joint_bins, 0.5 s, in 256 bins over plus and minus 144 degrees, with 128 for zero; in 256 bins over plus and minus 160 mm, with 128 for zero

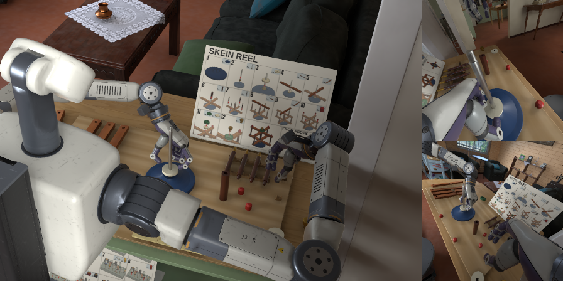R joints 22 77 -8 101 111 -79 -17, 456 -380 931, -21 27 -94, 79 62 0, 30, tips 14 24 125, 24 69 126, 7 69 125, -10 40 66, -22 39 59. L joints 75 17 -89 76 113 -62 -25, 490 -61 788, -42 0 -91, -14 99 7, 32, tips 15 -14 109, 16 -80 110, 7 -44 73, -10 -41 64, -21 -39 58. Torso joints 591. Base. Camera -631 -614 1928, 72 28 -64, 40 -92 6

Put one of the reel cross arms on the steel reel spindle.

128 128 128 128 128 128 128 80 128 128 128 128 128 128 128 128 128 128 128 128 128 128 128 128 140 131 131 130 128 125 87 128 128 128 128 128 128 128 128 128 128 129 129 128 128 129 128 128 128 128
